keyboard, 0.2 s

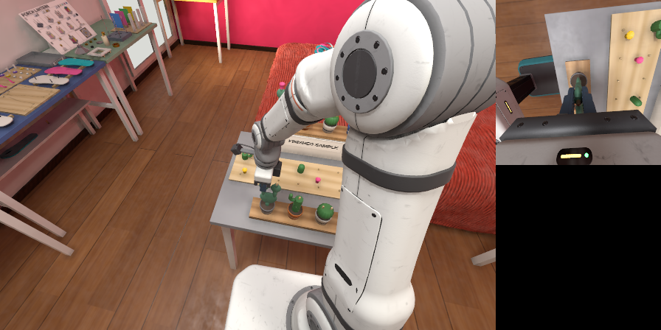R 52 584 398, 0 100 0, 21 0 98, 13. Base. Camera 752, 0 77 64, 100 0 0

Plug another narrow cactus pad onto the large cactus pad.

> z16
